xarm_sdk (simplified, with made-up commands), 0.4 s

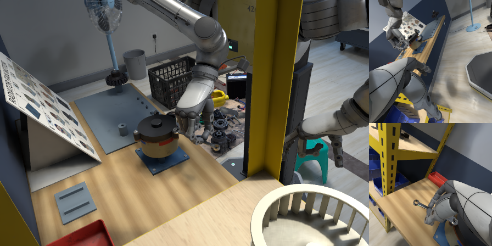R 501 170 104, 5 18 -98, 99 9 7, 0, tips 18 42 122, 19 61 123, 7 47 72, -11 44 65. L 330 369 52, 0 -1 -100, -47 88 0, 104, tips 9 10 133, 26 -112 134, 7 -112 135, -11 -43 71. Base. Camera 901 583 553, -53 -63 -56, -72 69 -8
right.set_servo_cartesian([500.8, 170.5, 104.3, 176.0, -9.9, 96.1])
right.set_gripper_position(0)
right.move_thumb(18.3, 42.3, 122.3)
right.move_index(19.4, 60.6, 123.3)
right.move_middle(6.9, 47.0, 72.4)
right.move_ring(-10.6, 44.5, 65.0)
left.set_servo_cartesian([329.8, 369.2, 51.9, -179.8, -0.3, -151.7])
left.set_gripper_position(850)
left.move_thumb(8.8, 10.1, 132.8)
left.move_index(26.1, -112.0, 134.5)
left.move_middle(6.8, -112.4, 135.1)
left.move_ring(-10.6, -43.3, 71.2)
base.move(0.0, 0.0, 0.0)

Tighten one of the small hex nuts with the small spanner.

right.set_servo_cartesian([502.2, 168.6, 104.3, 176.0, -10.0, 96.1])
right.move_thumb(19.1, 46.4, 120.8)
right.move_index(19.9, 56.3, 122.0)
right.move_ring(-10.7, 44.5, 64.9)
left.set_gripper_position(845)
left.move_thumb(8.4, 10.3, 133.4)
left.move_index(26.1, -112.1, 134.5)
left.move_middle(7.2, -113.2, 135.5)
left.move_ring(-10.6, -43.3, 71.3)
